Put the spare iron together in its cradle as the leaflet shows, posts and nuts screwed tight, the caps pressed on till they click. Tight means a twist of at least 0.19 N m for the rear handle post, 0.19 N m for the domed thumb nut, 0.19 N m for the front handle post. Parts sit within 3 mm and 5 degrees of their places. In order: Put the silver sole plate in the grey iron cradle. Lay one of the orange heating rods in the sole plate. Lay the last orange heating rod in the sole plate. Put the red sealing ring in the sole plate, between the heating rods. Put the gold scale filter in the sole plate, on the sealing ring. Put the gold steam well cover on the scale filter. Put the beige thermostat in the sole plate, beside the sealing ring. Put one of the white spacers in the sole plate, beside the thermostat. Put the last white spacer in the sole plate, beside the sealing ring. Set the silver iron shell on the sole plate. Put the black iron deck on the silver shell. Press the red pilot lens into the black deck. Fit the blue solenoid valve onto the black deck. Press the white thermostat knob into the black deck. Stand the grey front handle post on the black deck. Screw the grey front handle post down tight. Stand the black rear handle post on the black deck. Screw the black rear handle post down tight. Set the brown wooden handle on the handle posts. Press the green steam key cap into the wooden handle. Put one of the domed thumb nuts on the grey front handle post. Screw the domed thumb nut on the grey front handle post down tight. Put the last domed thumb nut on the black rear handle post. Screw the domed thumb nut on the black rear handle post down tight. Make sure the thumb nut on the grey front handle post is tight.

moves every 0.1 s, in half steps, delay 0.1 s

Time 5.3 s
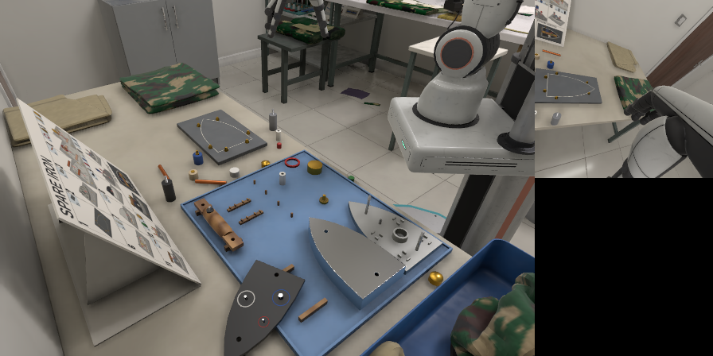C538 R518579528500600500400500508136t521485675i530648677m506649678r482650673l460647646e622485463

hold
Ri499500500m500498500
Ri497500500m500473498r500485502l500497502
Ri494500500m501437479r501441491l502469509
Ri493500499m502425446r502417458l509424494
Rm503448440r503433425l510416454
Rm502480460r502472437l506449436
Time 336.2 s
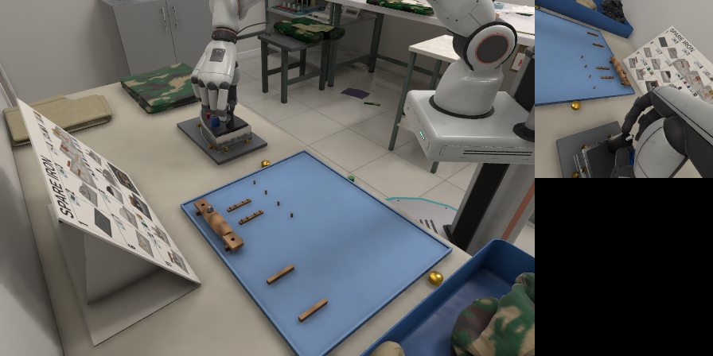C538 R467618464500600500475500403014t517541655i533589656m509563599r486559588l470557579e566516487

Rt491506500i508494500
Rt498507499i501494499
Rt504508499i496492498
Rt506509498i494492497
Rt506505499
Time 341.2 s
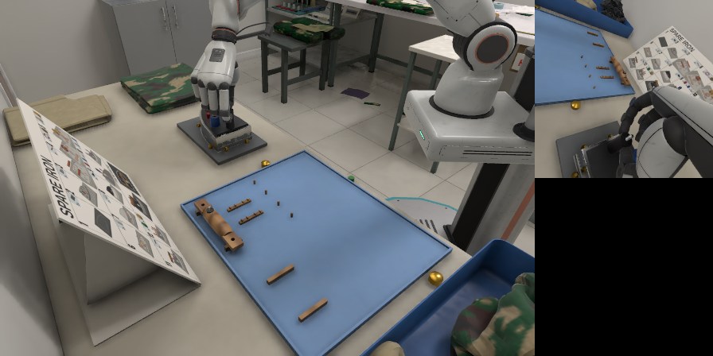C538 R467618464500600500475500403007t518546655i531584656m509563599r486559588l470557579e566517487

Rt509507497i496495497
hold
Rt503498500i499503500
Rt501495500i499505500
Rt500496499i501505500
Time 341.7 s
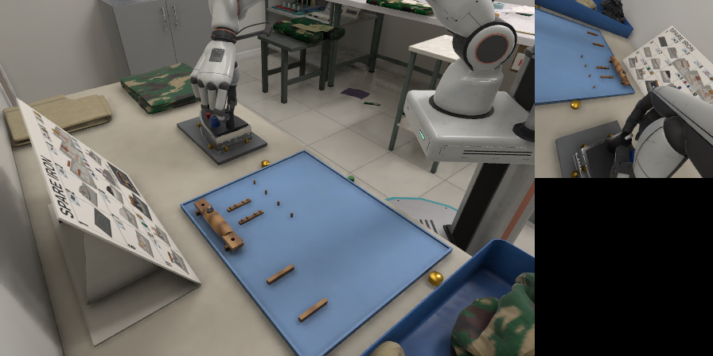C538 R467618464500600500475500403012t524542655i526588656m509563599r486559588l470557579e566517488

Rt495498499i506502500
Rt489502500i511498500
Rt486505500i513495500
Rt490507500i509494500
Rt497507499i503494499
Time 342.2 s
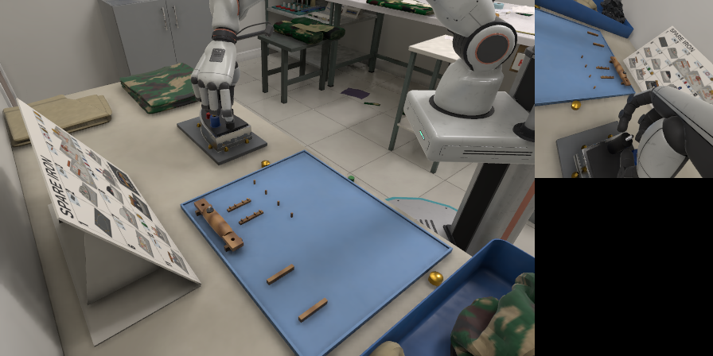C538 R467618464500600500475500403008t509545654i540586656m509563599r486559588l470557579e566517487

Rt503508499i497492498
Rt506509499i494491498
Rt506506499i495494498
Rt506505499
Rt508504498i496496497
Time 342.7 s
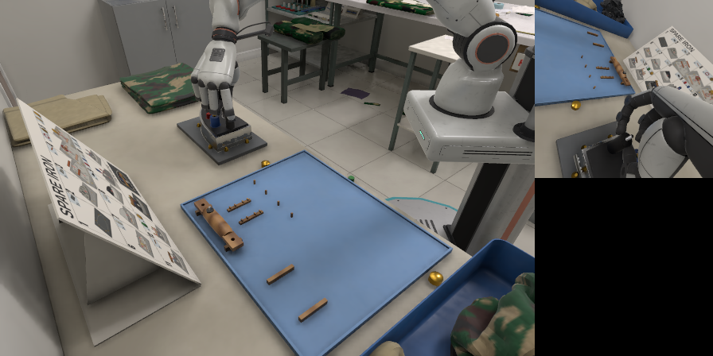C538 R467617464500600500475500403001t511550655i537581656m509563599r486559588l470557579e566516487

Rt509504498i495496497
Rt509504498i494496497
Rt510505497i494496497
Rt510505497i495495497
Rt509506497i495495497
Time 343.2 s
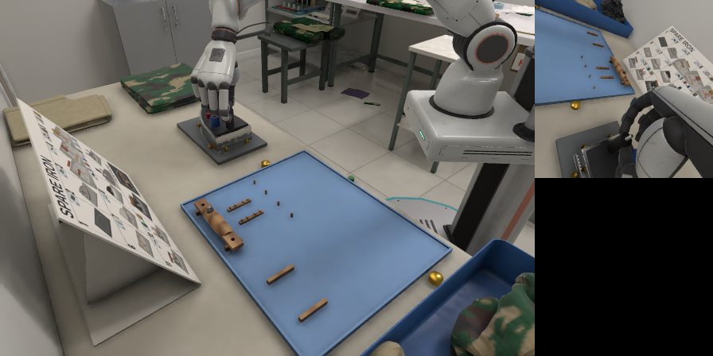C538 R467618464500600500475500403007t519545655i530585656m509563599r486559588l470557579e566517487

Rt508507497
Rt503499500i497502500
Rt502496500i500505500
Rt501496500i500505500
Rt497497500i504503500
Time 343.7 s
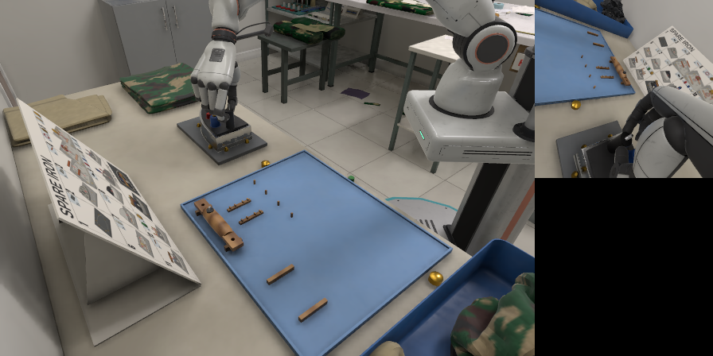C538 R467618464500600500475500403014t524541655i526589656m509563599r486559588l470557579e566517487

Rt491500500i509499500
Rt487504500i513496500
Rt487506500i511494500
Rt494507499i505494499
Rt501508499i499493499
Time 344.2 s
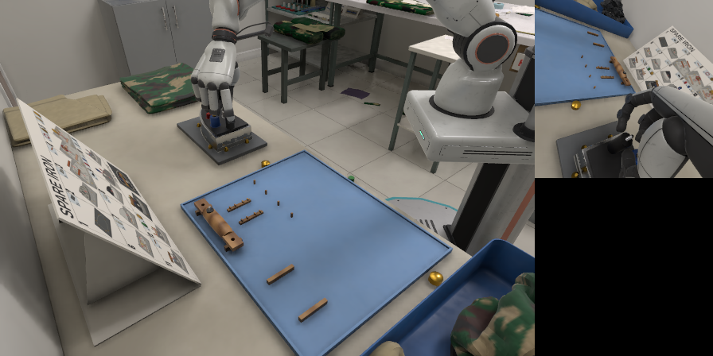C538 R467618464500600500475500403006t508546655i541584656m509563599r486559588l470557579e566517487

Rt506509498i495492497
Rt507507499i495493498
Rt506505499i496495498
Rt507504498
Rt507504498i495496497
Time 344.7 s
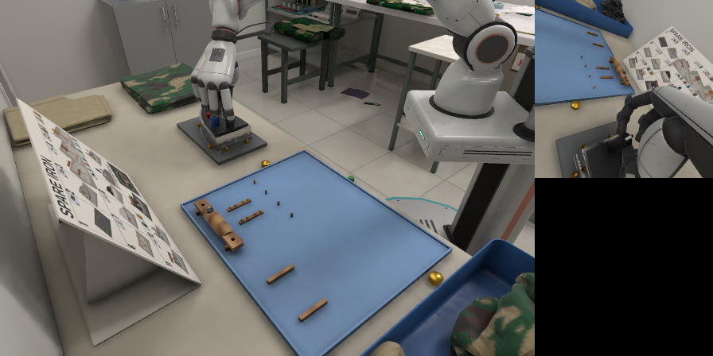C538 R467618464500600500475500403002t512549655i537581656m509563599r486559588l470557579e566517487

Rt509504497i494496497
Rt510504497i494496497
Rt510505497i494496497
Rt509506497i495495497
Rt508507497i496495497
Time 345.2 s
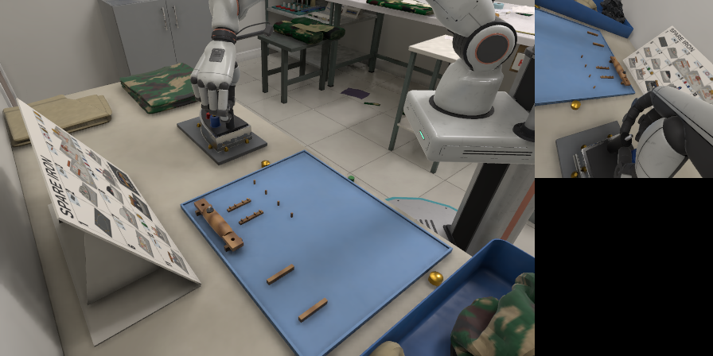C538 R467618464500600500475500403008t520545655i528585656m509563599r486559588l470557579e566517487

Rt504500500i497501500
Rt503497500i499503500
Rt501496499i500505500
Rt499497499i502504500
Rt493499500i507501500
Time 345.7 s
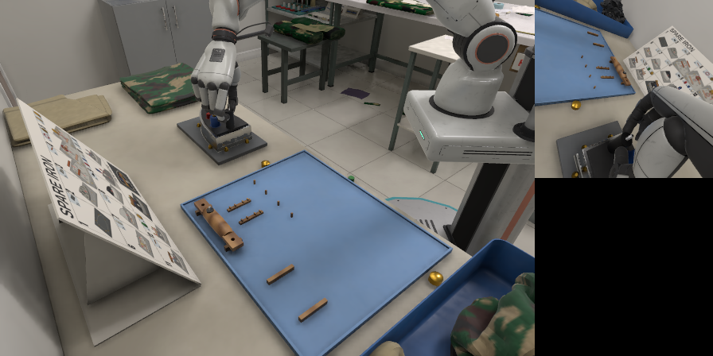C538 R467618464500600500475500403015t523541654i526590656m509563599r486559588l470557579e566517487

Rt488503500i512497500
Rt487506500i513495500
Rt492506500i508494500
Rt498507500i501494499
Rt504508499i496492498
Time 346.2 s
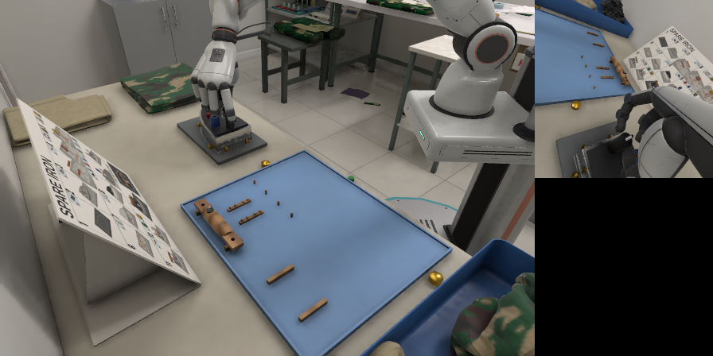C538 R467618464500600500475500403004t509548654i541583656m509563599r486559588l470557579e566517487

Rt506509498i495492497
Rt506506499i496494498
Rt507504498
Ri495496497
R502500500t508504497i494496497
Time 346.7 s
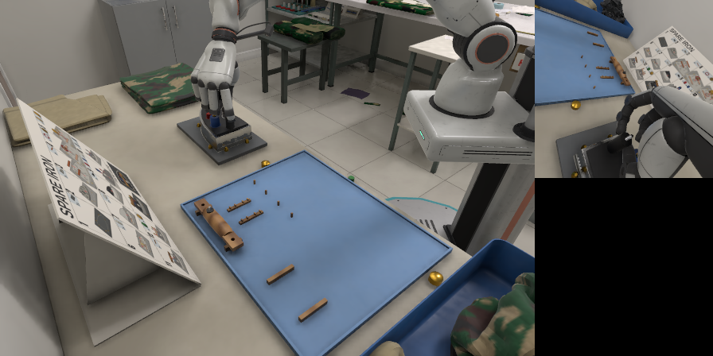C538 R467618464500600500475500403002t512549655i537581656m509563599r486559588l470557579e566517487

Rt509504497i494496497
Rt510505497i494496497
Rt510506497i495496497
Rt510506497i496495497
Rt508507497
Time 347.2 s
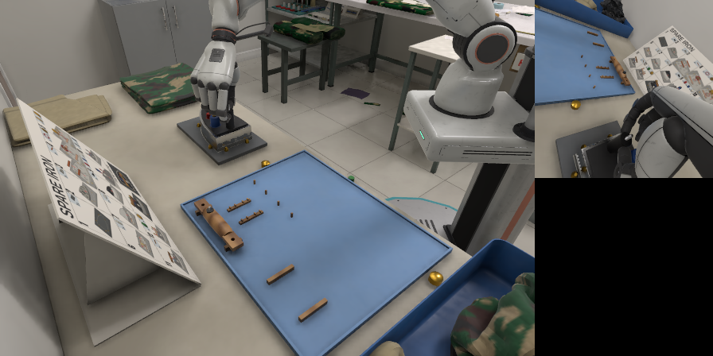C538 R467618464500600500475500403008t520545655i527585656m509563599r486559588l470557579e566517487

Rt504498500i498502500
Rt502496500i499505500
Rt501496500i500505500
Rt496498499i505503500
Rt490501500i510499500
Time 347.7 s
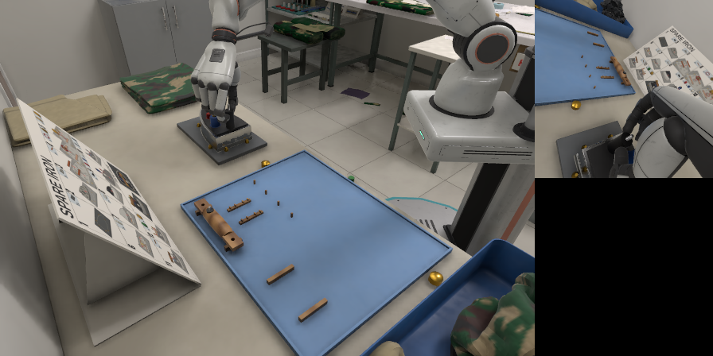C538 R467618464500600500475500403015t523541654i527590656m509563599r486559588l470557579e566517487

Rt486505500i512496500
Rt488506500i510494500
Rt495507500i504494500
Rt502508499i498492499
Rt506509498i495491497
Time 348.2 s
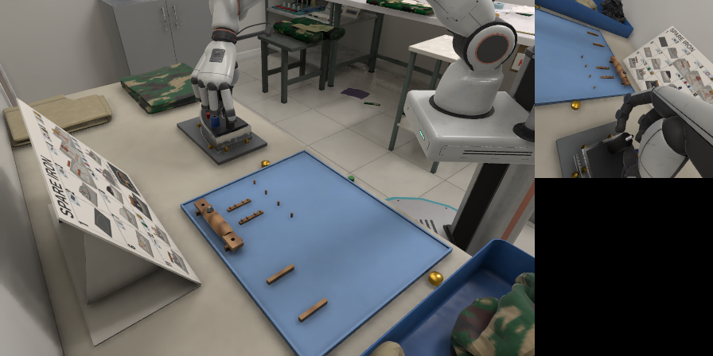C538 R467618464500600500475500403002t509549654i539582656m509563599r486559588l470557579e566517487

Rt507506499
Rt507504499i496495498
Rt507504498i495496497
Rt508503498
Rt509503498i494496497
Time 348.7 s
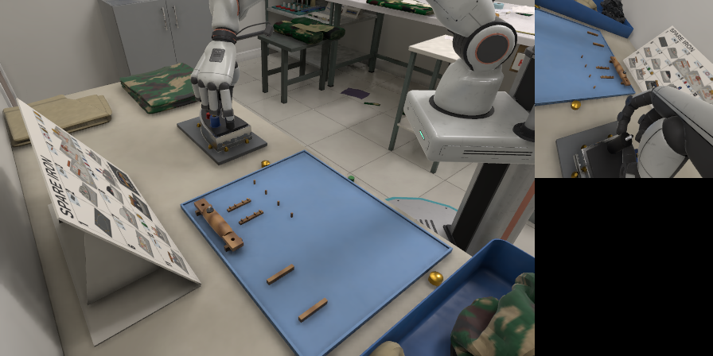C538 R467618464500600500475500403002t512549654i536582656m509563599r486559588l470557579e566517487

Rt511504497i494496497
Rt511505497i494496497
Rt511505497i495495497
R506498500500500500500t510506497
R506498500t507506498
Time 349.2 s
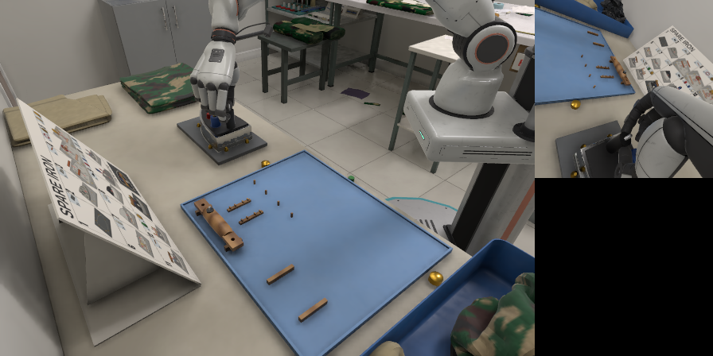C538 R467618464500600500476500403007t519545654i526584656m509563599r486559588l470557579e566517487

Rt505502499i500499499
Rt505497500i500505500
Rt504495500i500506500
hold
hold
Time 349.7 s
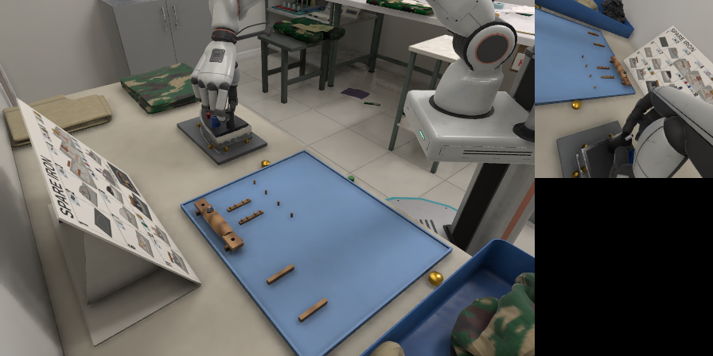C538 R468618464500600500476500403015t524541654i526590656m509563599r486559588l470557579e566517487

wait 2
Rm500500501
Rt500501500i498502501m500499505r500500503l500499502
Rm500499506
Rt500503500i499499500r500498505l501499505
Rt501506500i501495500
Rt500505500
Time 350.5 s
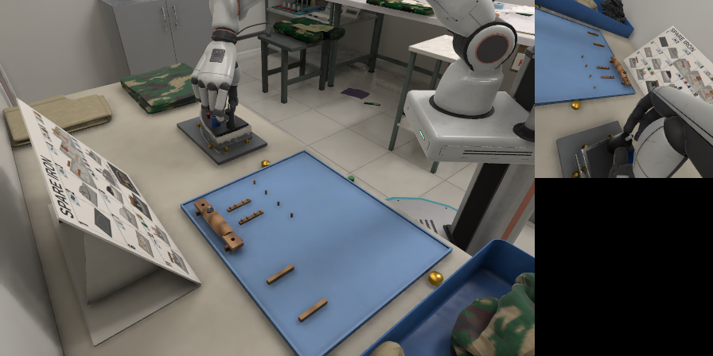C538 R467618464500600500476500403014t524542654i524591656m509562605r486558593l470556583e566517487

R502498500500508500500t500499500i500495500
R502498500500518500500i500495500
R504498500500522500500i500495500
R504498500500522500500t500502499i500499499
R502498502502522502500t501509497i501494496m500500498r500501497l500500497
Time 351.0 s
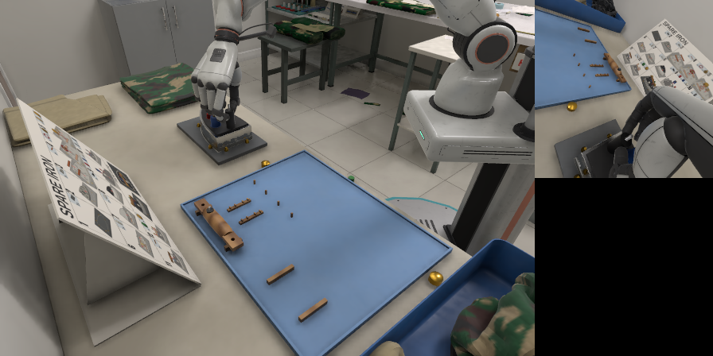C538 R468618464501600500463500407011t524541655i525585657m509562605r486557594l470556585e569513487

R502498502502522502500t502515494i502488493m500500495r500500496l500500496
R504496500500522502500t503517494i503486493r500500496l501500496
R502496500500522500500t503517494i503485493m500500495r500500496l501501496
R502496500500522500500m500500496r500500496
R502496500500524502500m500500496r500501496l501501497
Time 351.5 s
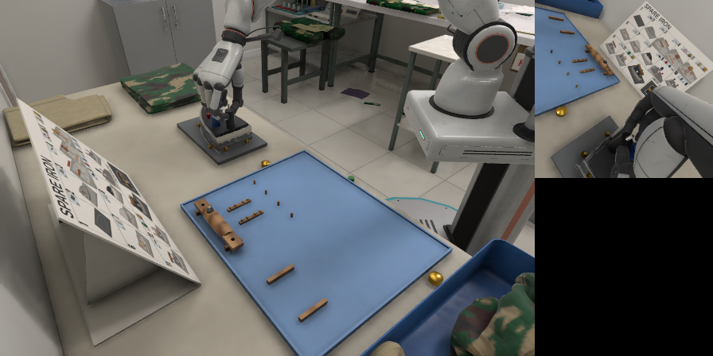C538 R467618465501600500444501417008t522544654i526584656m509562598r486557588l470557579e574508486

R502496502500524502500t505517493m500500496r499501496l500501497
R502498502500522500500m500500496r499501496l500501497
R502498500502522500500m500500496r499501496l500501497
R502496500502524502500m500501496r500501497l500501497
R502496500500524502500
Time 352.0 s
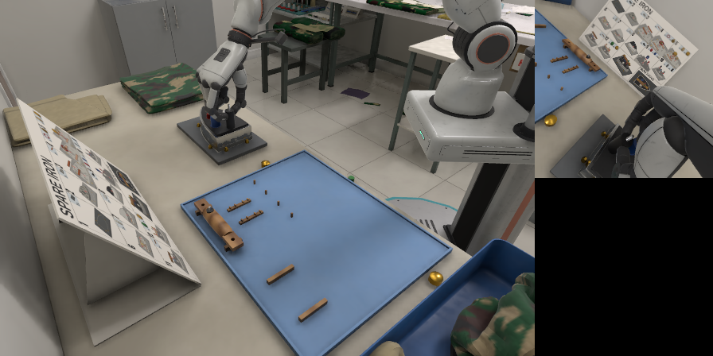C538 R467618465501600500428500431007t521544654i526584656m509563592r486558582l469558574e579504484

R502496500500522500500t507517493m500501498r500502498
R502496500502524500500
R502496500502524500500
R502496500502518500500
R502496500500512500500
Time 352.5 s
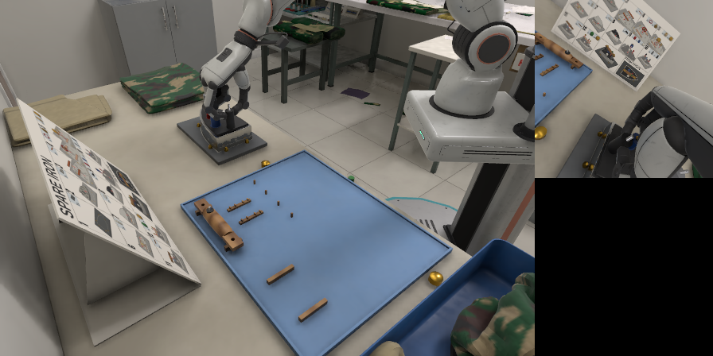C538 R467618465501600499415500448008t520544654i526584656m509564589r486560580l469559573e582502482

R502496500500508502500
R502496500502508502500
R502498500502508500500
R502498500500510500500t509517493i502486493r499501499
R502498498500514500500
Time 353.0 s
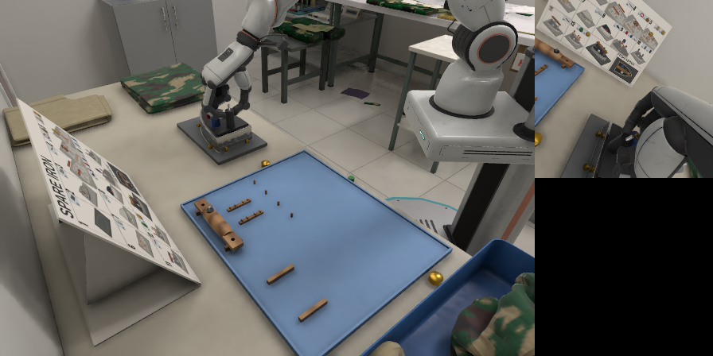C538 R467618465500600499411500455008t520544654i526583656m509564589r486560580l469559573e584501482

R504498498502520500500
R504498498502524500500
R504498498500524500500
R504498496500516500500
R504498496
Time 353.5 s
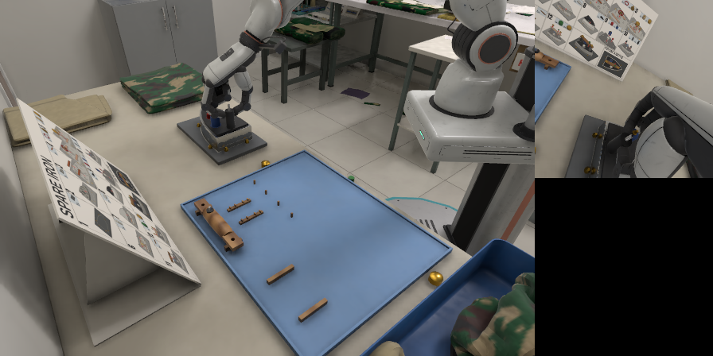C538 R467618465500600499404500471008t520544654i526583656m509564589r485561579l469559573e586499480

hold
Rt511517493i502487494
hold
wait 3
R502498500500500500500
hold
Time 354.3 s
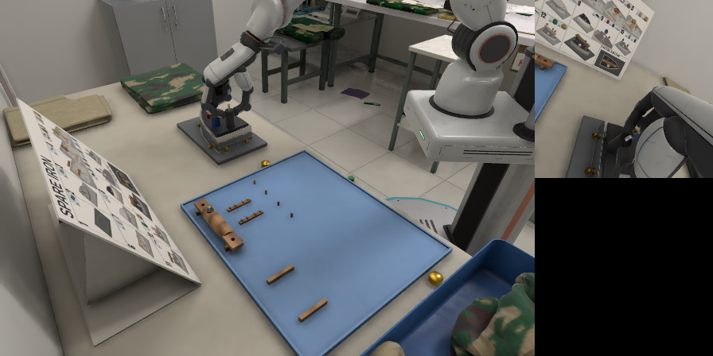C538 R467618466500600499404500472008t520544655i526583656m509564589r485561579l469559573e586499480

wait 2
Rt510518492i502488494
Rt505509496i501494497
Rt499500500i500499500
Rt499499500i500501500
Rt500499500i500501500
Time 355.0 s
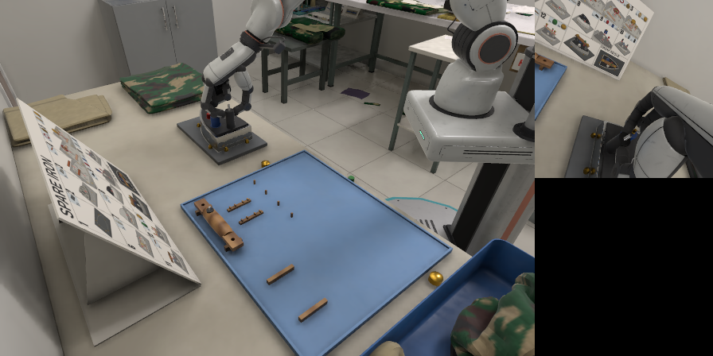C538 R467618466500600499404499472010t521542655i526584657m509564589r485561579l469559573e586499480

Rt501498500i500502500
Ri500502499
Rt502497500i499507500m500499506r500500504l500499502
Rt503497499i499506500m500499508r500498505l501497508
Rt502499499m500500508r500497510l500499506
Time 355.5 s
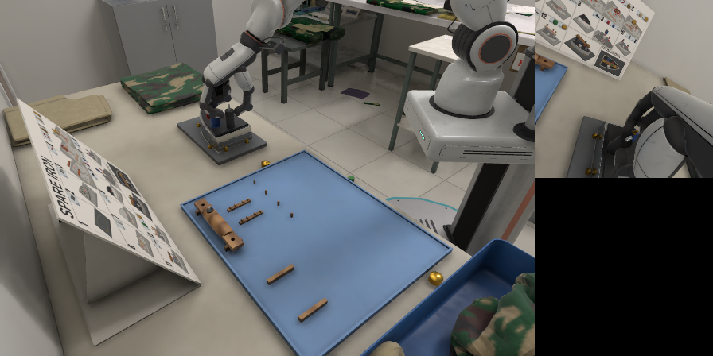C538 R467618465500600499404500472017t523539655i525591656m509563595r485560583l469557576e586499480

Rt501502500m499500508l501499503
R502484498t500503500m499499507r500501505l501500502
R502458494502500500500m500499506r500500503l501500502
R503442474502498500500m500500503r500500503l500500502
R502444442500494500500t500501500l500500502
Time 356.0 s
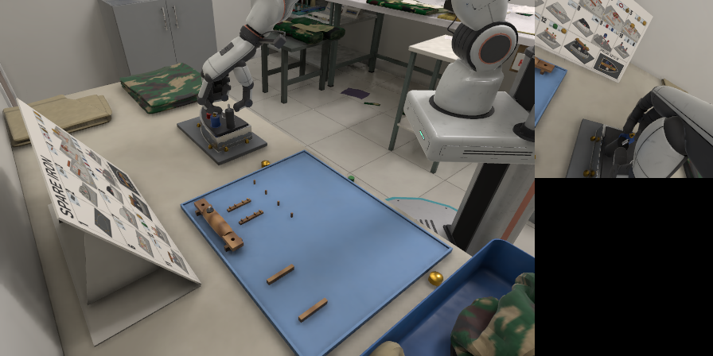C538 R467611463500600500404500471015t524541654i525592656m509562605r486558592l469557581e589497479

R502458416500490498500r500499502l500500502
R500476404500488498500l501500502
R500492400500488500500
R502498396500488500500l501499501
R502500396498490502500
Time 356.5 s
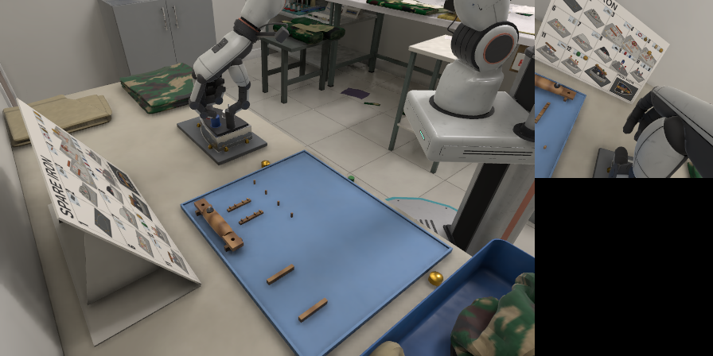C538 R467605437501600501408501462014t524541655i525592656m509562605r486557594l470556584e588498471

R500502398498490502500
R500504400498490500500
R502504398498488500500
R500506398498488502500
R500510400498490502500
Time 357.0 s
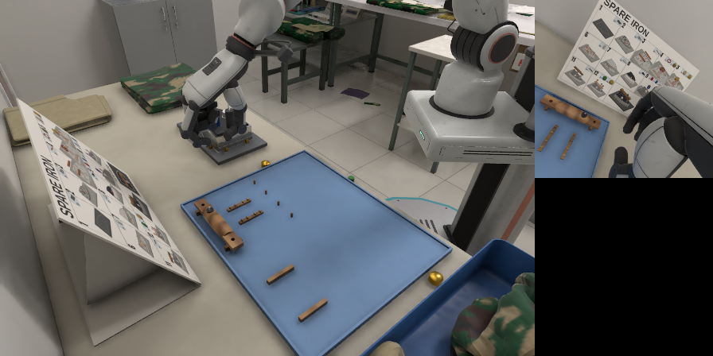C538 R467607408501600501412501452014t524541655i525592656m509562605r486557594l470556584e583503461

R500522404498490500500
R502534404498488502500
R504548418498490502500
R503564434496490502500
R502566460496492502500
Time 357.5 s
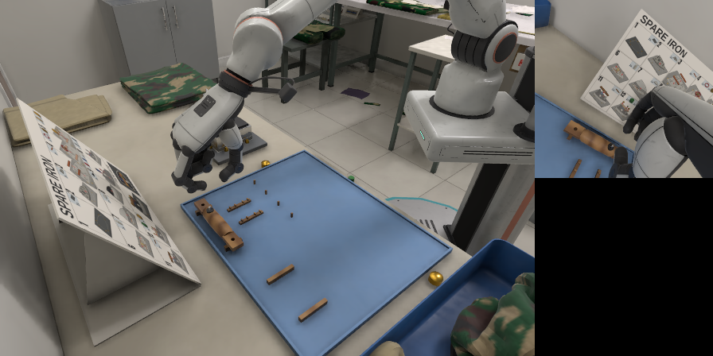C538 R467618383501600501417502444014t524541655i525592656m509562605r486557594l470556584e576513450

R501556482498494502500
R500534496
hold
R502500502
hold
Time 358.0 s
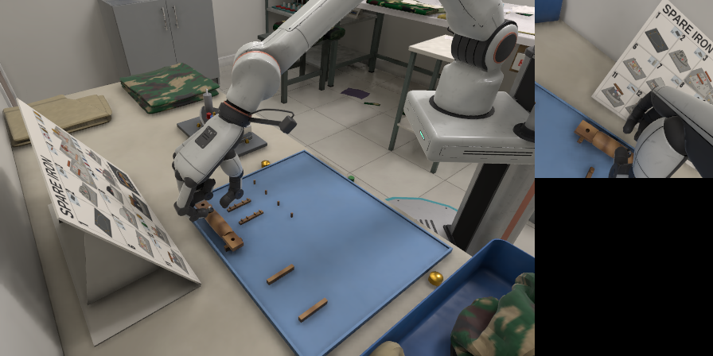C538 R467627381500600501419501441014t524541655i525592656m509562605r486557594l470556584e573517448

hold
R502500504t500495500i499505500
R500504504
R500508504
R500510502
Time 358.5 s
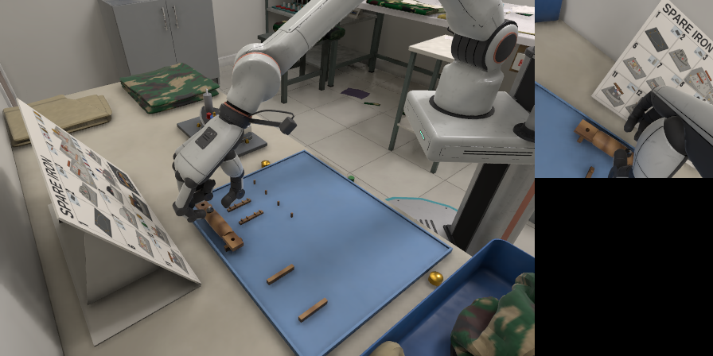C538 R467629381500600500419501441021t524537655i524597657m509562605r486557594l470556584e573518448

R502510502
R502508502
R502508502
R500508502
R502508502
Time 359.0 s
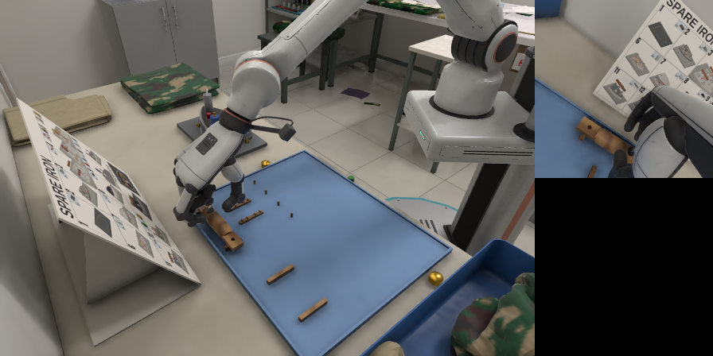C538 R467632381500600500419501441022t524537655i524597657m509562605r486557594l470556584e572519447

R502508502
R502508502
R502510502
R502508502
R502508502
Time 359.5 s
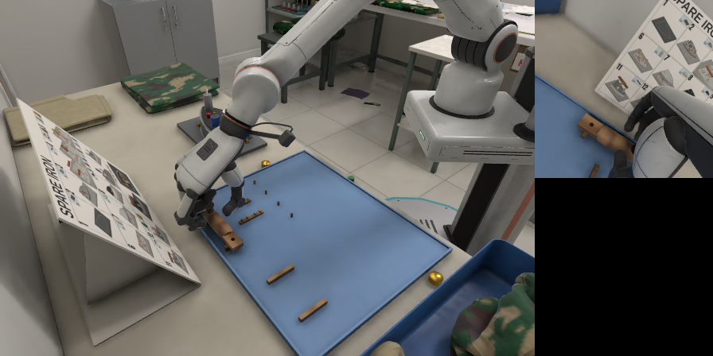C538 R467635381500600500419501441022t524537655i524597657m509562605r486557594l470556584e571520447

R502508502
R502508500
R502508500
R502506502
R502502502
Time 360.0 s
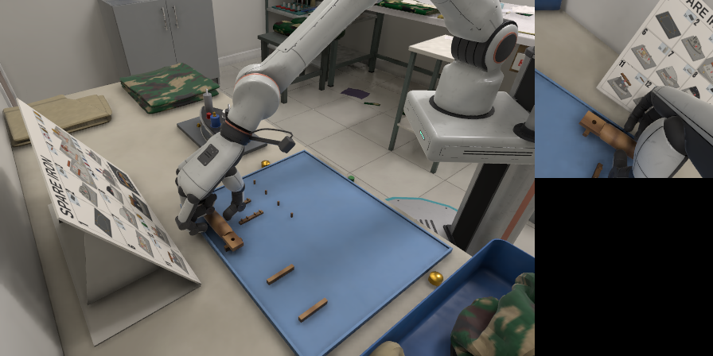C538 R467638381500600500419501441022t524537655i524597657m509562605r486557594l470556584e570522446

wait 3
Rt500506500i500497500
Rt500509500i500495500
Rt500507500i500495500
Rt500497500i501495500
Ri500499500
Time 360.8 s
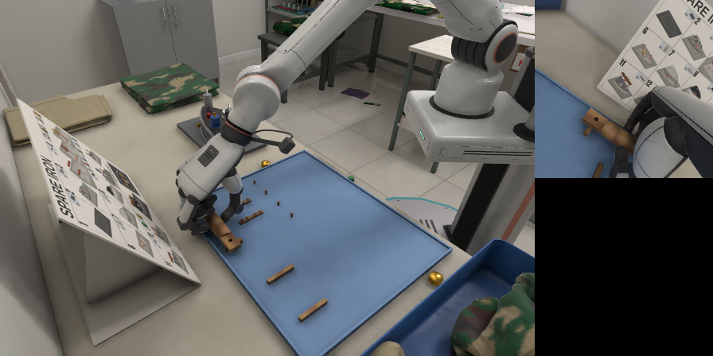C538 R467638381500600500419500441012t524544655i524593657m509562605r486557594l470556584e570522446

Rt500499499i500497499m500500499r500501498
Rt501507498i501493497m500500495r500500496l501500496
Rt501510497i502490496r500500496
Rm500500495r500500496l501501496
Rt501508497i501492497m500500496r500500496l501501496
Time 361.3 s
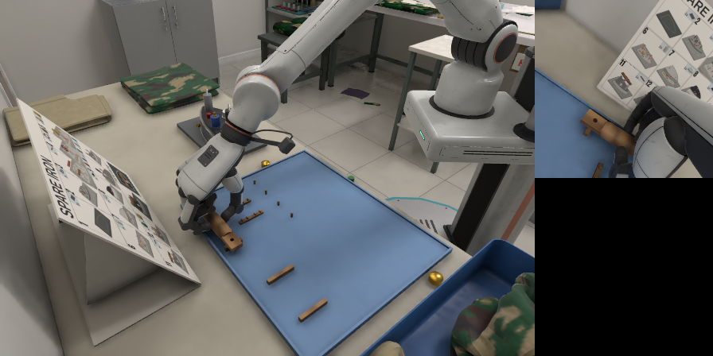C538 R467638381500600500419500441011t524543654i525589656m509562600r486557590l470556581e570522446

Rm500500496r500501496
Rm500500496r500501496l500501497
Rm500500496r500501496l500501497
Rm500500496r500501496l500501497
Rm500501496r500501496l500501497
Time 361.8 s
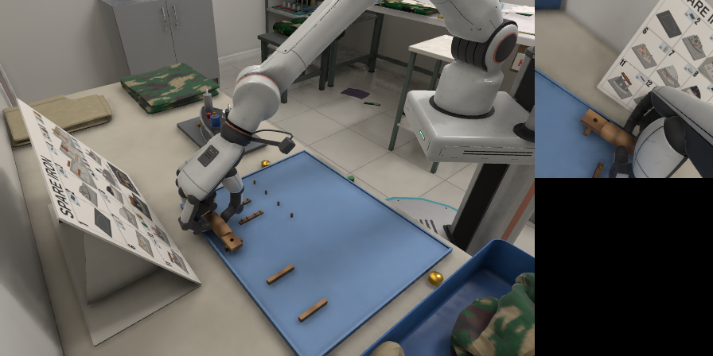C538 R467638381500600500419500441011t525543654i525589656m509562593r486558584l470558575e570522446

hold
Rm500502498r499502498l500501498
hold
R502496502
Rr500502499
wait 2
R502470504
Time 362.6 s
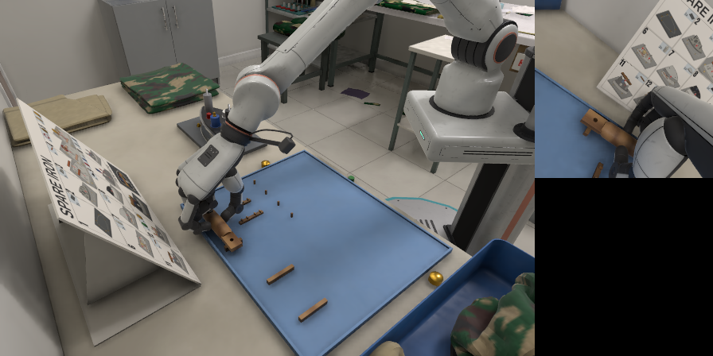C538 R467638381500600500419500441012t525543654i525589656m509564589r486561579l469559572e570522446

R502442506
R499418518
R499412532
R498416552
R497426568
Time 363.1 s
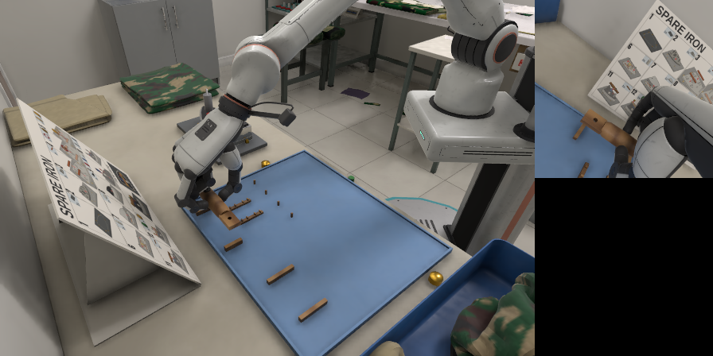C538 R466620386500600500419500442012t525543654i525589656m509564589r486561579l469559572e576512453

R495442582
R494452590
R494466598
R492472602
R492478602
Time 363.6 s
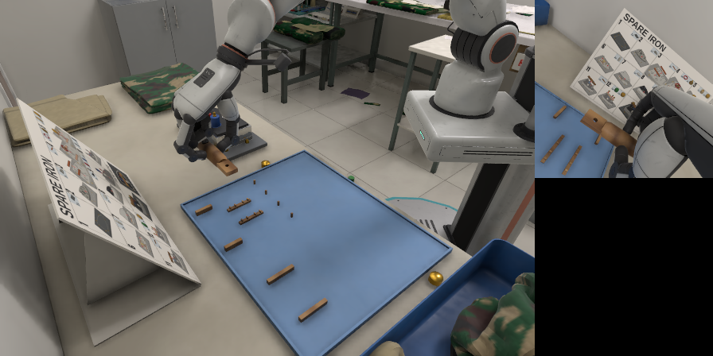C538 R464607409500600500419500441012t525543654i525589656m509564589r486561579l469559572e581504464

R492480600
R492480600
R494478600
R494478598
R494480598
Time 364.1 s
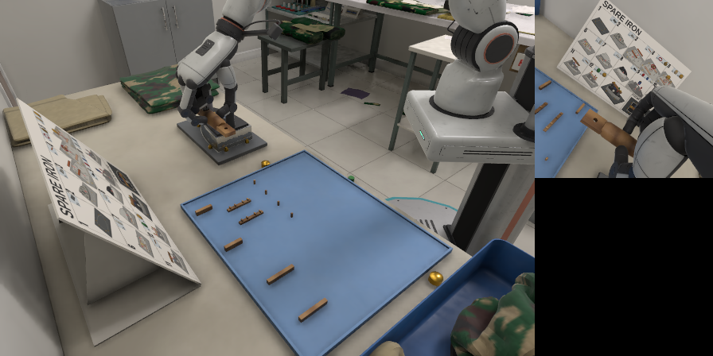C538 R462602437500600500419500441012t525543654i525589656m509564589r486561579l469559572e582502474

R492480602
R492482600
R492488600
R494498602
R494512592
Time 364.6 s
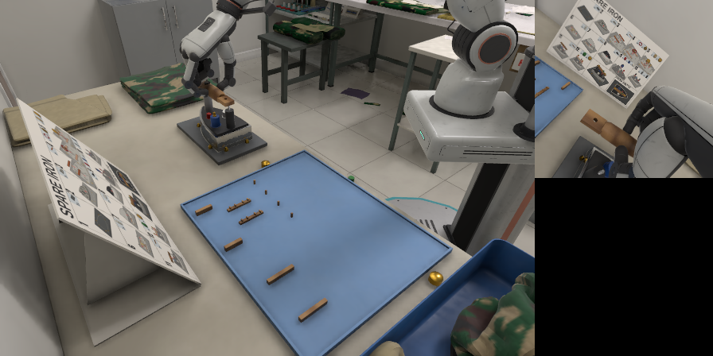C538 R459598464500600500419500441012t525543654i525589656m509564589r486561579l469559572e581502484

R495528576
R498538548
R501536522
R502520504
R502506500
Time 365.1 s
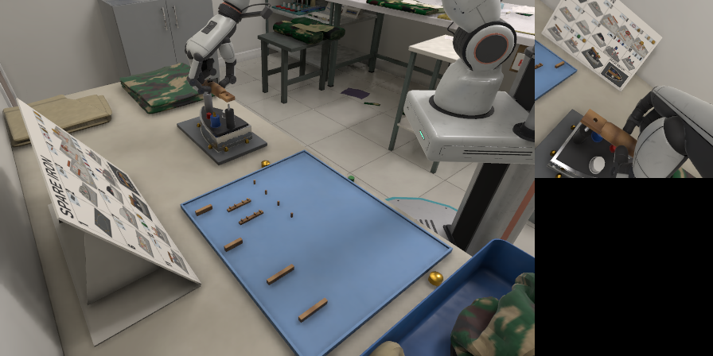C538 R458606478501600500419500441012t525543654i525589656m509564589r486561579l469559572e577506488

hold
hold
hold
R504502500498498500500
R506506500
R506506502498498498500
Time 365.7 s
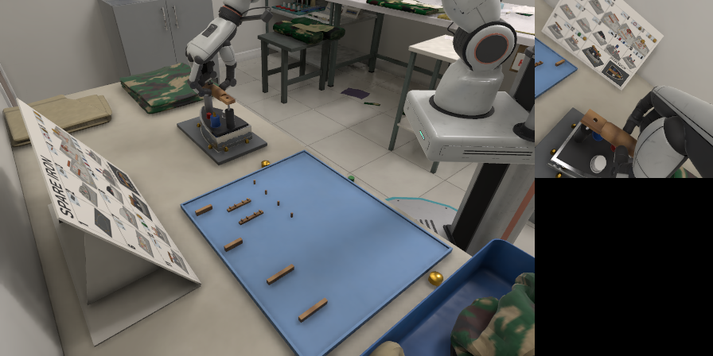C538 R458607478500600500419500441012t525543654i525589656m509564589r486561579l469559572e577506488

R504502500
R502502500
R502502500
R502502500
R502502500
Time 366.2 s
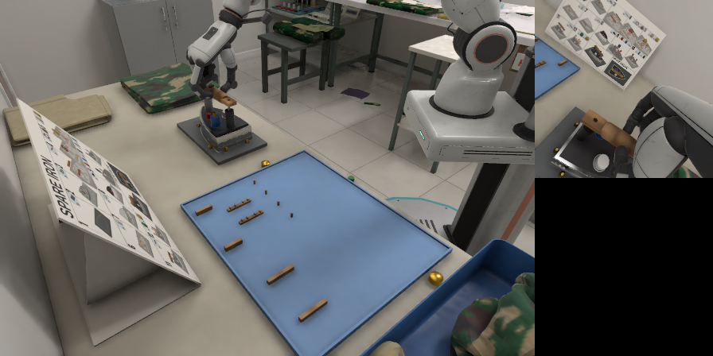C538 R459609478501600499420501440012t525543654i525589656m509564589r486561579l469559572e576507489

R502504500
R502506500
R502508502
R502510502
R502510500
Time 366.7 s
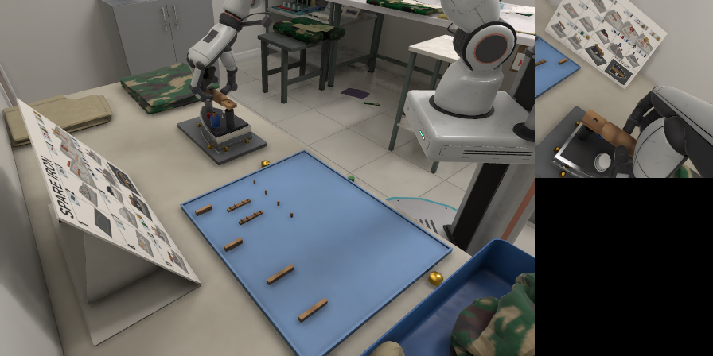C538 R459611478501600499420500440012t525543654i525589656m509564589r486561579l469559572e576507489

R502508500
R502506500
R502504500
R502502500
R502502500
